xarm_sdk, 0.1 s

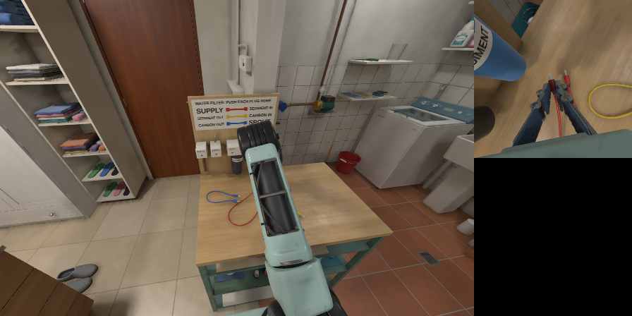R 691 -157 78, 30 -33 -90, -74 -67 0, 13. Base. Head -9 35. Camera 7 122 743, 80 -12 -58, -15 -99 0
arm.set_servo_cartesian([690.7, -156.5, 78.2, -179.8, -26.2, -48.2])
arm.set_gripper_position(83)
base.move(0.0, 0.0, 0.0)
head.move(-8.6, 35.5)

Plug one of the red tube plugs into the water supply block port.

arm.set_servo_cartesian([684.4, -147.9, 108.5, -179.8, -26.2, -45.7])
arm.set_gripper_position(0)
base.move(-0.2, 0.0, 0.0)
head.move(-8.6, 35.4)
